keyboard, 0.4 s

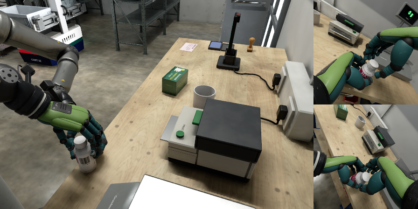R -199 400 391, 0 100 -1, 97 0 25, 45, tips 15 17 124, 21 77 125, 4 77 125, -12 78 122, -28 80 109. L -197 443 387, 10 41 -91, -100 2 -10, 36, tips 15 -20 124, 20 -70 125, 4 -72 125, -12 -71 121, -28 -67 109. Camera 502, -1 59 81, 100 1 0

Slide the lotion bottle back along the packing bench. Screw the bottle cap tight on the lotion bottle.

R> f1 q9 x24 thumb 0 10 0 index 0 -12 0 middle 0 -13 0 ring 0 -13 0 little 0 -13 0 L> x15 thumb -2 0 0
